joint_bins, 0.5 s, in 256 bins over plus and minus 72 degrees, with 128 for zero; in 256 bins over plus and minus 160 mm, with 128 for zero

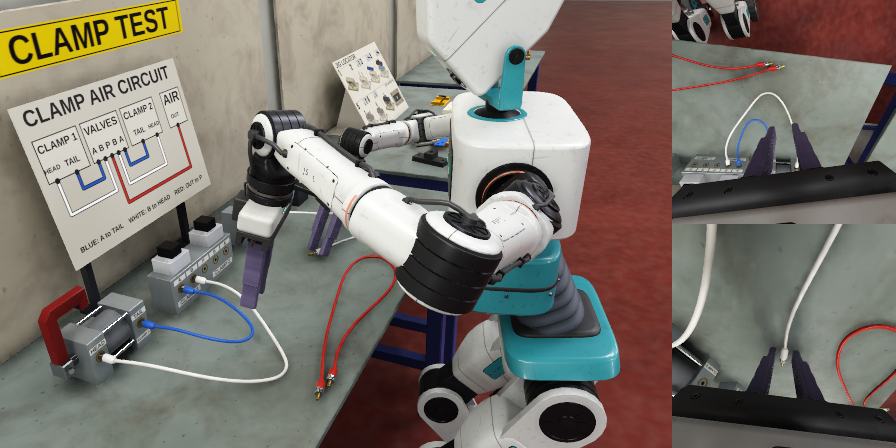R joints 54 56 -60 127 68 -70 11, 432 -125 18, 31 41 -86, -80 59 0, 30. L joints 132 67 -110 114 102 -91 45, 438 320 192, 24 0 -97, 1 100 0, 30. Torso joints 269. Base. Camera 177 1015 677, 16 -87 -46, -99 -16 -4

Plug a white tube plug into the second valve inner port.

127 128 128 128 128 129 128 8 128 128 128 128 128 128 128 60 128 128 128 128
